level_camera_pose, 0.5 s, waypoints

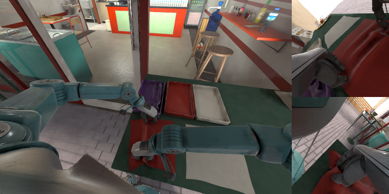R -12 520 136, 7 100 -1, -98 7 21, 25, tips 15 27 124, 21 68 125, 4 67 125. L 19 521 317, 0 100 0, -98 0 21, 18, tips 15 -31 124, 21 -64 125, 4 -63 125. Base. Head 28 46. Camera 536, 0 72 69, 100 0 0
R497630284507600499402507521025t500500500i500500500m500500500 L505630329500600500402500521018t500500500i500500500m500500500 B500500500 E500500

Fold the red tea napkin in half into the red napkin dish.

R496629285507600499402507521052t500488500i500518500m500512500 L505631329500600500402500521024t499504501i500496501m500498501
